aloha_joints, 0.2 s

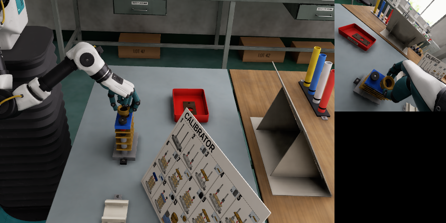R joints 7 33 122 24 -88 21, 450 -345 979, 0 0 -100, 100 -10 0, 36, tips 15 20 124, 24 71 125, 6 72 125, -10 43 56, -22 42 51. Torso joints 400. Base. Camera 498 -1347 1683, 8 81 -58, 100 -8 3
[0.120, 0.570, 2.130, 0.424, -1.539, 0.371, 0.38, 0.015, 0.020, 0.124, 0.024, 0.071, 0.125, 0.006, 0.072, 0.125, -0.010, 0.043, 0.056, -0.022, 0.042, 0.051, 0.400, 0.000, 0.000, 0.000]

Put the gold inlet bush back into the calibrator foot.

[0.116, 0.559, 2.129, 0.414, -1.537, 0.366, 0.22, 0.016, 0.034, 0.122, 0.023, 0.065, 0.124, 0.005, 0.065, 0.123, -0.011, 0.043, 0.055, -0.021, 0.042, 0.051, 0.400, 0.000, 0.000, 0.000]
